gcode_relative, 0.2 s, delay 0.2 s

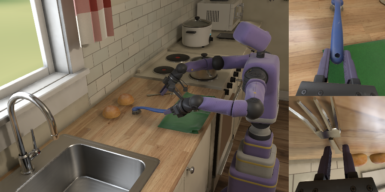R 550 79 15, 53 33 -78, -53 85 0, 20. L 387 387 85, 82 -23 -53, -27 -96 1, 23. Camera -70 1493 759, 42 -79 -44, -90 -44 -5

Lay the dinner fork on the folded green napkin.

T1 G91 G1 X0.0 Y-0.2 Z-0.7 A0.0 B0.0 C0.0 S0.1
T2 G91 G1 X0.5 Y0.2 Z-0.3 A0.0 B0.0 C0.0 S13.7
